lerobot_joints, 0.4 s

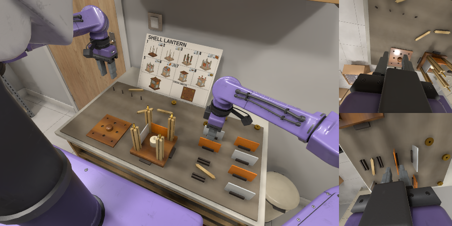R joints 122 39 63 106 -39 -94 -3, 478 -141 115, 0 0 -100, 100 -1 0, 24. L joints 140 53 49 89 -25 -114 63, 519 341 218, 0 0 -100, 0 -100 0, 40. Torso joints 725. Base. Camera 39 -136 626, 65 26 -71, 40 -92 3
{"right_j1.pos": 122.4, "right_j2.pos": 39.1, "right_j3.pos": 62.8, "right_j4.pos": 105.8, "right_j5.pos": -39.2, "right_j6.pos": -94.0, "right_j7.pos": -2.7, "right_grip.pos": 26, "left_j1.pos": 140.4, "left_j2.pos": 52.8, "left_j3.pos": 48.6, "left_j4.pos": 88.8, "left_j5.pos": -24.8, "left_j6.pos": -113.6, "left_j7.pos": 63.2, "left_grip.pos": 43, "t1.pos": 724.6, "forward.pos": 0.0, "left.pos": 0.0, "turn_left.pos": 0.0}

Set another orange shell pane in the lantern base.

{"right_j1.pos": 120.4, "right_j2.pos": 41.5, "right_j3.pos": 62.2, "right_j4.pos": 106.9, "right_j5.pos": -42.6, "right_j6.pos": -92.9, "right_j7.pos": -3.8, "right_grip.pos": 26, "left_j1.pos": 140.4, "left_j2.pos": 52.7, "left_j3.pos": 48.6, "left_j4.pos": 88.8, "left_j5.pos": -24.8, "left_j6.pos": -113.6, "left_j7.pos": 63.3, "left_grip.pos": 43, "t1.pos": 724.4, "forward.pos": 0.1, "left.pos": 0.0, "turn_left.pos": 0.0}
